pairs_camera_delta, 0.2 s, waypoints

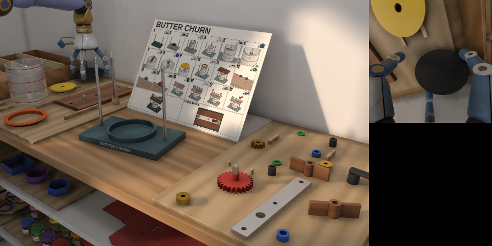R -370 -193 1565, 1 95 32, 1 -32 95, 124, tips 0 -65 148, 64 33 147, -64 33 147. Base. Camera 475, -1 -92 -39

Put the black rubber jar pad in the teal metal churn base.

position x=-5 y=-9 z=-10 rotation rx=-0.1 ry=+0.8 rz=+0.3 grip=-14 thumb thumb_x=+0 thumb_y=+0 thumb_z=+1 index index_x=-10 index_y=-2 index_z=+2 middle middle_x=+10 middle_y=-2 middle_z=+2 | base forward=+0 left=+0 turn_left=+0.0
